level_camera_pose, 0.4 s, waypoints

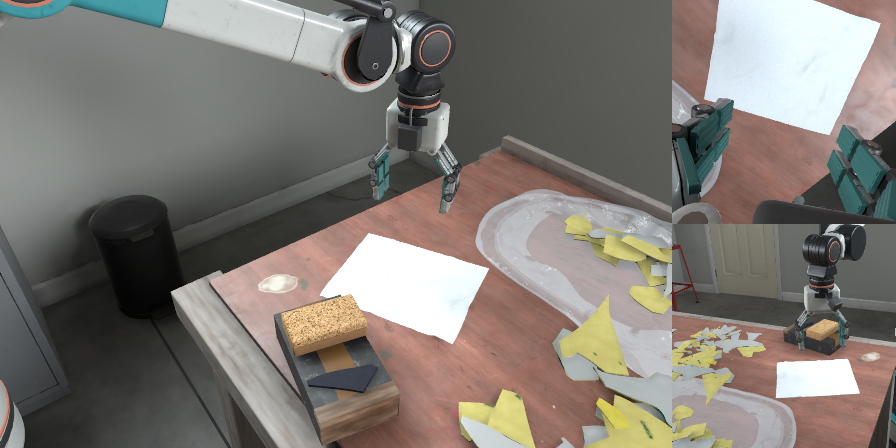R 117 483 741, 1 100 -1, -91 1 41, 101. Camera 629, -1 59 81, 100 2 0
R529621435501600499409501541101

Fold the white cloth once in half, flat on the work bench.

R509633435502600499411502546047
